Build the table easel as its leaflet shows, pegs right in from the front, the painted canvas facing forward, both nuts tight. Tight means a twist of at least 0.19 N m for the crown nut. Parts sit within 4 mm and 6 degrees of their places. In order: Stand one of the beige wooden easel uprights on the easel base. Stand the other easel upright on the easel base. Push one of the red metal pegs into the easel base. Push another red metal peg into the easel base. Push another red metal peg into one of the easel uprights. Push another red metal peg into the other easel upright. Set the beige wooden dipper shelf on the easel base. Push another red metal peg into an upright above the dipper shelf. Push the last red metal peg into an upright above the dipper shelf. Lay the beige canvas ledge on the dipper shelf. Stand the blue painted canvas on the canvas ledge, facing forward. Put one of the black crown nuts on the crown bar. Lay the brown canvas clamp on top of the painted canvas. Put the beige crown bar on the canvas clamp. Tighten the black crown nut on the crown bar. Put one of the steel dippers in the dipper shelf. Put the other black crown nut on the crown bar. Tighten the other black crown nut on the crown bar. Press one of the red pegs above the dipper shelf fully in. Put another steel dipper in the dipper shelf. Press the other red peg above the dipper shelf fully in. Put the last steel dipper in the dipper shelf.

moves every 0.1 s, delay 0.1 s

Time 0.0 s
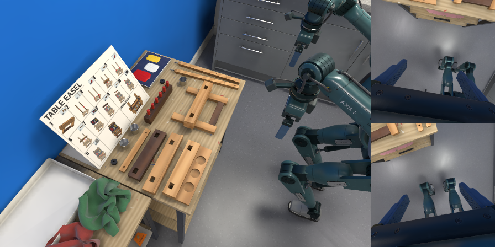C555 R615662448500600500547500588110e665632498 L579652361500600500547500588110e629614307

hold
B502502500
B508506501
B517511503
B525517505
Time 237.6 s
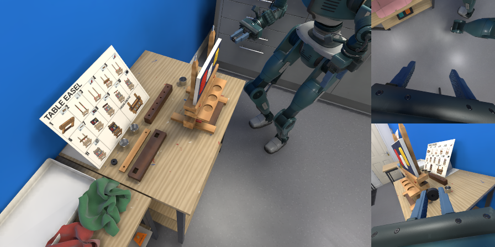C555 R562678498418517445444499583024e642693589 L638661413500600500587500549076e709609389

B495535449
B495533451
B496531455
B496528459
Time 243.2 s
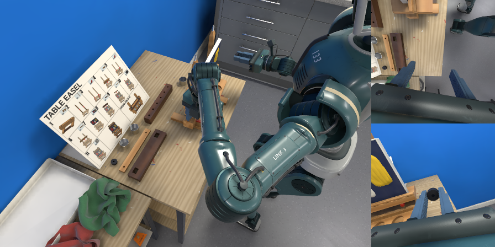C555 R560678469416517551552499585024e677693435 L515661365500600500581500441076e524609290

B501503497
hold
hold
hold
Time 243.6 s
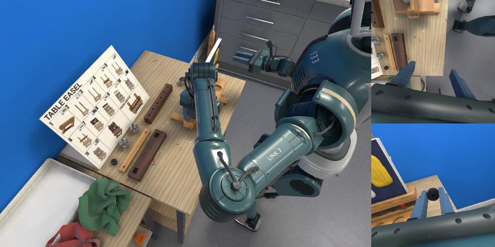C555 R560678469416517552553499585024e676693434 L514661365500600500580500440076e522609290

hold
L495505501500499500503
L489511502500498500500
L479520504500496500495
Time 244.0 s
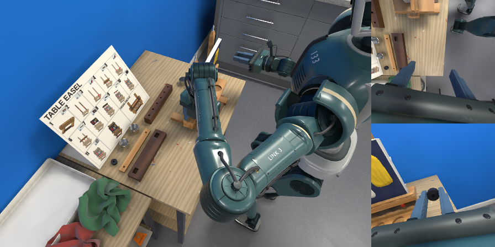C555 R560678469416517552553499585024e676693434 L513662365500600501581500441079e522609290

L471527507500495500493
L467532508500494500500e488503515
L465534509500494500500e487508517
L465535509500494500500
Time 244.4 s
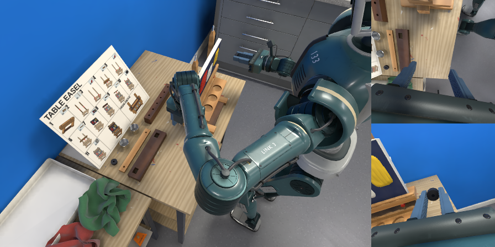C555 R560678469416517552553499585024e676693433 L502673368500600500585500447072e518610295

L465534509500493501497
L465533508500493501507
L466534507501494500500
L470534508501496500500
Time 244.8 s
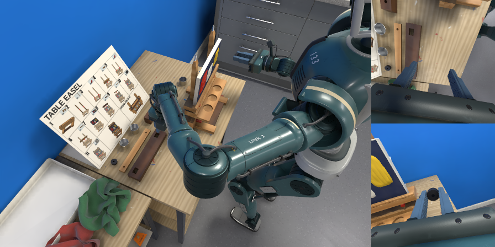C555 R560678469416517552553499585024e676694434 L487688371501600499590499455069e512612304

L474533508500498501500
L478531508500499501500
L481530508501499501503
L483528507
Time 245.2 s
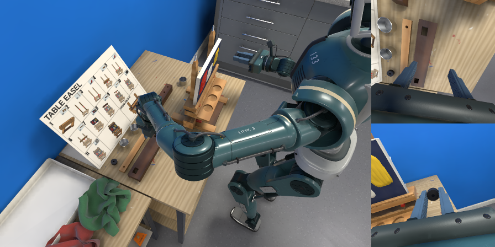C555 R560678469416517552553499585024e676694434 L475702375501600500591499459069e507616314

L484525505500500500495e494510520
L488519504e497507516
L493512502e498505509
L497506501
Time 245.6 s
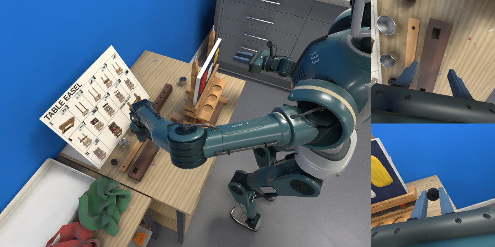C555 R560678469416517552553499585024e676693434 L468714377501600500591499459067e504622323

hold
hold
L500499500
hold
hold
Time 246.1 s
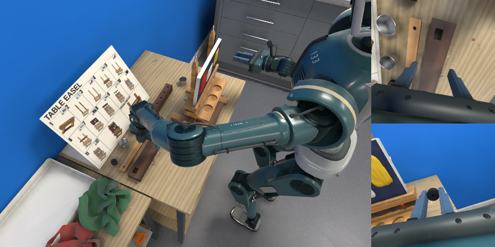C555 R560678469416517552553499585024e676693434 L468715377501600500591499459067e504622323

L500503500500500500497
L500507499500500500495
L500513499
L500518500
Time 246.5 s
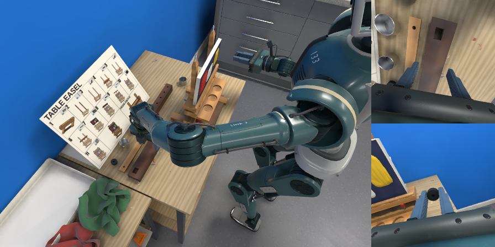C555 R560678469416517552553499585024e676693434 L468718377501600500591499459062e504623324

L500520500
L500518500
L500514499500500501500
L500510500
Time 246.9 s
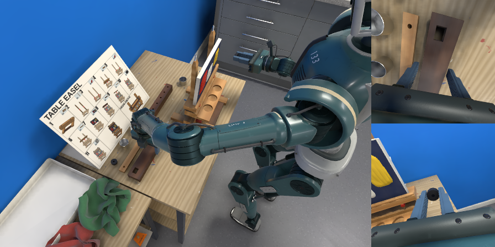C555 R560678469416517552553499585024e676693434 L468725377501600500591499459062e504627326

L500506500
L500503501
hold
hold
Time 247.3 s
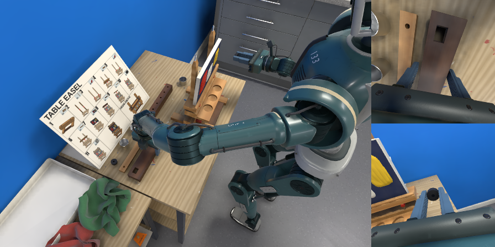C555 R560678469416517552553499585024e676693434 L468727377500600500591500459062e504629327

L500500500
hold
L500500500500500500460
L500500500500500500460
L500500500500500500460
L500500500500500500490
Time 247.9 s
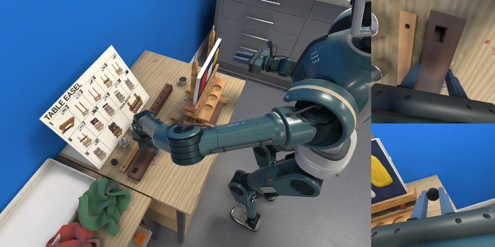C555 R560678469416517552553499585024e676693434 L468727377500600500591500459053e504629327

L500500500500500500490
L500500500500500500490
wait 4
Re501499508
Re502497523
Re502495535
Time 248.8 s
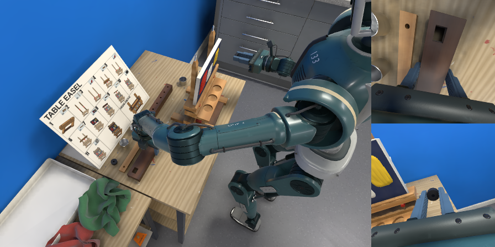C555 R560678469416517552553499585024e676693435 L468727377500600500591500459053e504629327

Re501493538
Re499492539
R500500499e498491535 L500499500
R499499497e497495519 L500496500
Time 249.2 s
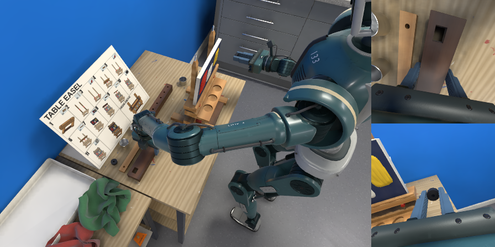C555 R560678469416517552553499585024e676689454 L468727377500600500591500459053e504629327

R497499494500499501500 L500491500
R495499489 L500483499
R493498485501498501500 L501475499e500485492
R492497483501498502500 L503466499e502480487
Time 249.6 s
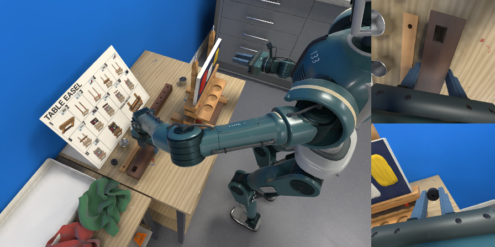C555 R558677466416516551552500585024e675690454 L468722377500600500591500459053e504627325

R491497482501498502500 L505458498
R491496481501498502500 L506453497
R491496481501497502500e489508491 L507452496
R491497481501497502500e489507494 L508450498e507480483
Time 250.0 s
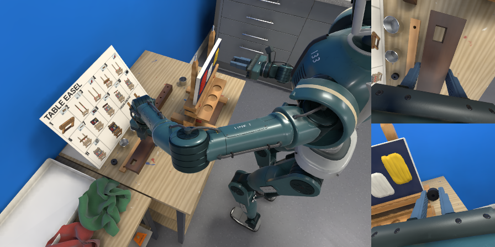C555 R554676457413512548549500587024e670693448 L470701375500600500591500459053e506616316

R491497482501498502500e488504500 L509449498e507480485
R491496482501498502500e486501505 L508448497e507482486
R491497481501498502500e485501509 L508449496e508485487
R491498482501498502500e484501509 L508450498e507487489
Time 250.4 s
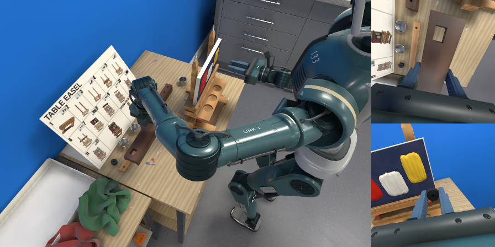C555 R550674448412509546546500589024e664694449 L474679374500600500591500459053e510609309

R491497483501497502500e484501509 L507450498e506488492
R491497483501497502500e484500508 L507450497e506487494
R491497483501498502500e485501503 L507451496e505487495
R491497485501498502500e484501501 L506450497e505487497
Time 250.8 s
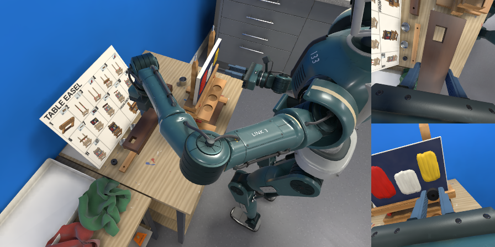C555 R546673441410505543543500590024e658695452 L477657373500600500591500459053e512603306

R490498487e486502499 L507450498e504486500
R489499489500499501500e487502496 L510452502e503484503
R489498489500498501500 L514456506e503484505
R489498489501498501500 L520462511500499500500e502484508
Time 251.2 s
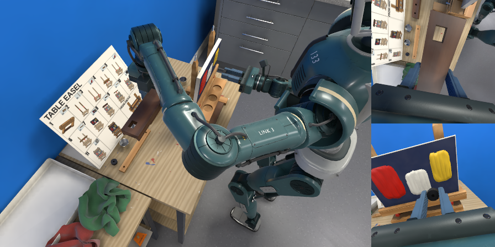C555 R542672436409504542542500591024e653695451 L481639373500600500591500459053e514599306

R489498490501499501500 L526468517e501484510
R489497490501499501500 L529476525500499500500e499483516
R489497489500498501500e485500499 L529484532e498483522
R490498490500498501500e486500500 L528491538e497483528
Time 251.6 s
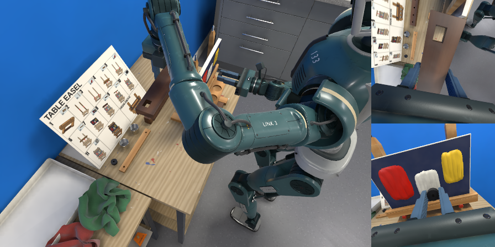C555 R537671432408502540540499592024e648696448 L492626382500600500592500461053e514592311

R491498492501499501500e489500498 L526495542e497484532
R494498493e493500497 L526498544e498485535
R496499496500499501500 L526500545e499486538
R498500499 L525500544e501488539
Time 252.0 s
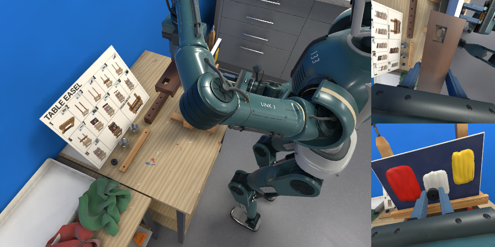C555 R534670428408500538538499592024e643696447 L503625400500600500592500461053e513584324

R499500500500500500500 L525499544e503489540
L525498545e505490542
L526499544e507491542
L524501541e508493539
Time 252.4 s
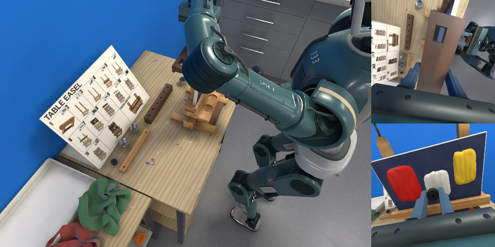C555 R533670428408500538538499592024e642696447 L514624419500600500592500461053e514579342

L521502535e509496534
L516502526e507499526
L510503519e505500518
L506503514
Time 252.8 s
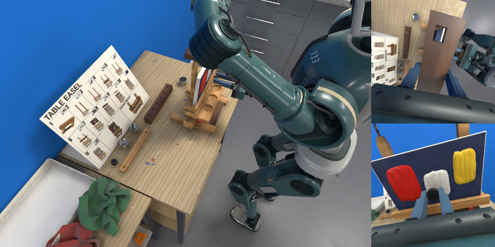C555 R533670428408500538538499592024e642696447 L523625433500600500592500461053e518578357

L504503511
L503502507
L501501504
hold
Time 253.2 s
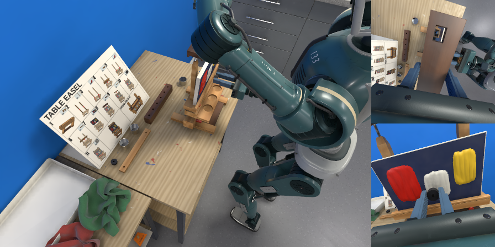C555 R533670428408500538538499592024e642696447 L524627437500600500592500461053e519578362

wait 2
L500501500
L500502500
L500504500
L500505500
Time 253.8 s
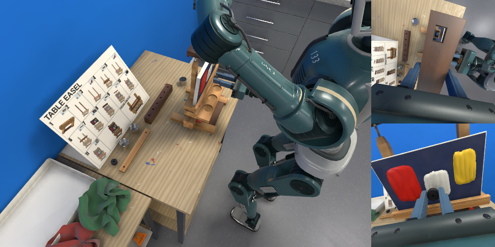C555 R533670428408500538538499592024e642696447 L524627438500600500592500461053e519578363

L500505500
L500505500500499500500
L500505500
L500505500
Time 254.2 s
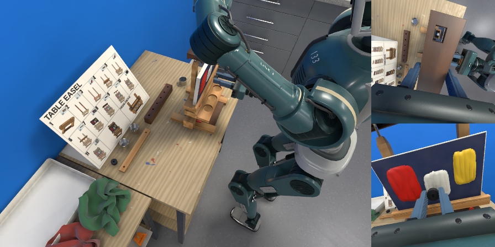C555 R533670428408500538538499592024e642696447 L524630438500600500592500462053e518579363

L500505500
L500505500
L500505500
L500505500
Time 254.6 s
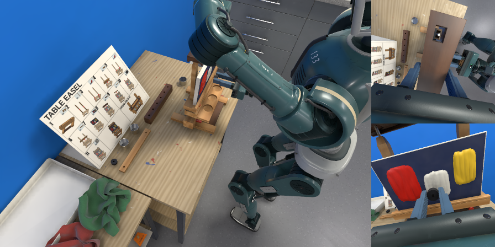C555 R533670428408500538538499592024e642696447 L524632438500600500592500462053e517580363

L501505499
L501505499
L500505499
L500505500
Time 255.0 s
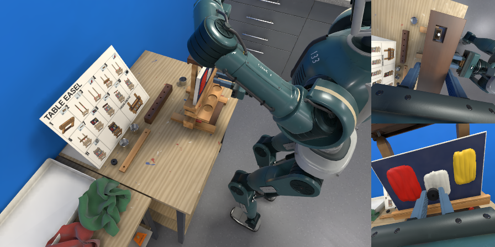C555 R533670428408500538538499592024e642696447 L524635438500600500592500462053e517581362

L500505500e501500500
L500505500e501499500
L500505500
L500505500
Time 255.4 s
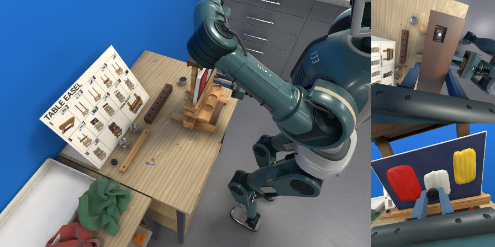C555 R533670428408500538538499592024e642696447 L524637438500600500592500462053e517582362

L500505500
L500505500
L500505500
L500506500
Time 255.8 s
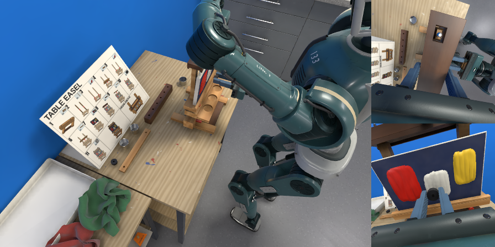C555 R533670428408500538538499592024e642696447 L524640438500600500592500462053e516583363

L500506500
L500506500
L500505500
L500504501
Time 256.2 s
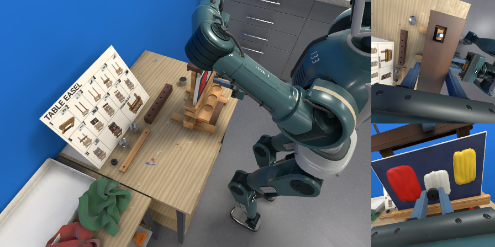C555 R533670428408500538538499592024e642696447 L524642438500600500592500462053e516584363

L500502501
hold
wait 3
R499499501
R497499502
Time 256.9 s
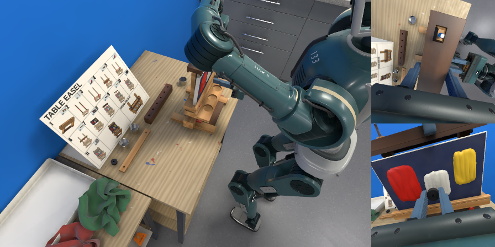C555 R533670428408500538538499592024e642696447 L524644438500600500592500462053e515584363

R496500502
R495500502
R495500502
R495500503
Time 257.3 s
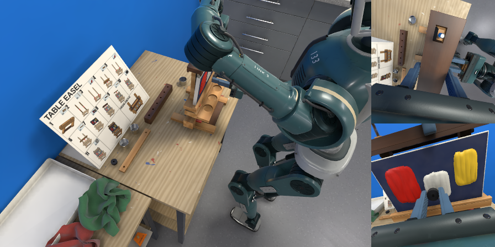C555 R532670429408500538538499592024e641696447 L524644438500600500592500462053e515584363

R495500502
R496500501
R497500501
R498500501
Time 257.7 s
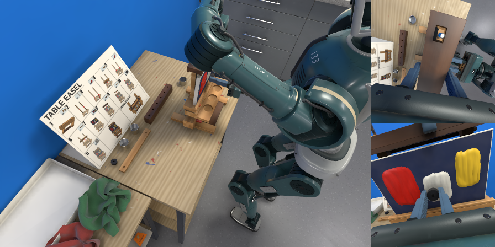C555 R529670430408500538538499592024e639696448 L524644438500600500592500462053e515584363

R498500501
hold
R499500501
R498500501
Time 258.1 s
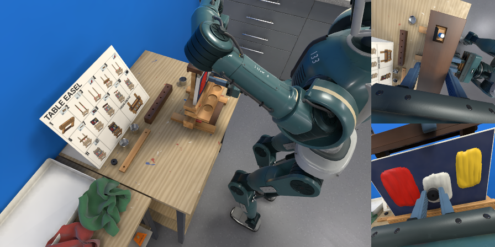C555 R529670430408500538538499592024e639695448 L524644438500600500592500462053e515584363

hold
R498500500
hold
R498500500
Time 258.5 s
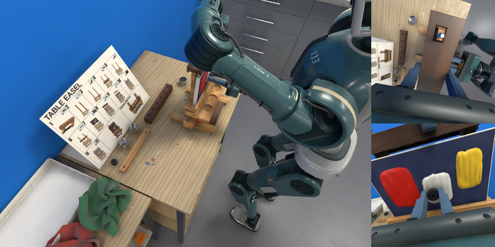C555 R528670431408500538538499592024e638695448 L524644438500600500592500462053e515584363

hold
R499500501
R499500501
R499500501
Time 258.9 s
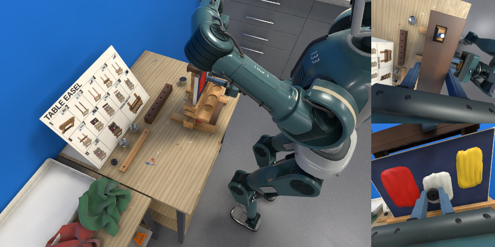C555 R527670431408500538538499592024e638695448 L524644438500600500592500462053e515584363

hold
hold
hold
hold
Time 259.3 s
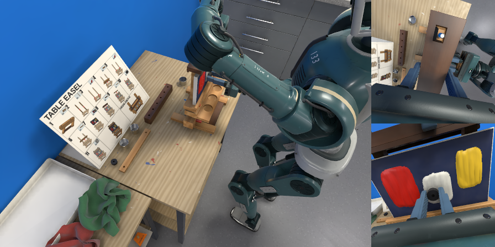C555 R527670431408500538538499592024e638695448 L524644438500600500592500462053e515584363

R499500500
hold
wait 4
R499500501
hold
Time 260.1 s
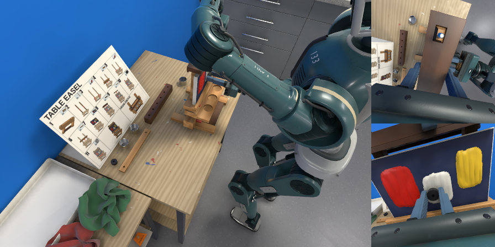C555 R527670431408500538538499592024e637695448 L524644438500600500592500462053e515584363

R499499501
hold
hold
R499500501
hold
R500500500
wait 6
R500500500 L500500500
L500501500
L500503500
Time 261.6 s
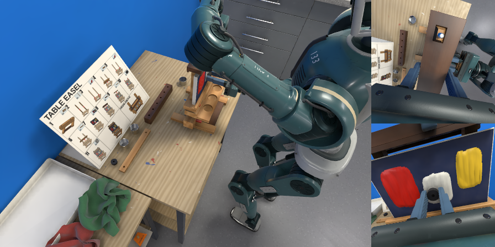C555 R527670431408500538538499592024e637695448 L524644438500600500592500462053e515584363

L500504501
L500504501
L500504500
L500504500
